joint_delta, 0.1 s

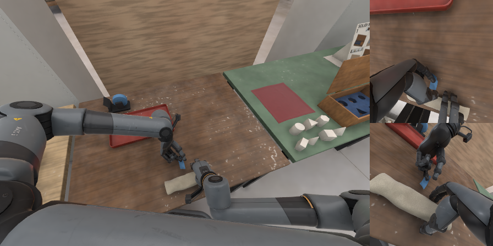R joints 25 49 -94 125 -16 -69 87, 310 -32 18, -2 -1 -100, 94 33 -2, 74, tips 17 1 124, 28 92 125, 6 92 125, -13 41 66. L joints 54 53 -86 112 89 -64 135, 373 50 40, -46 -72 -53, 1 -59 80, 10, tips 17 -28 124, 25 -65 125, 6 -44 75, -13 -40 66. Torso joints 759. Base. Head 6 54. Camera 123 7 683, 58 6 -81, 10 -100 0

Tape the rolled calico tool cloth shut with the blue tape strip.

R498498499494497503501499t500500500i500500500m500500500r500500500 L500500500499501500499501t500500500i500500500m500500500r500500500 B500500500
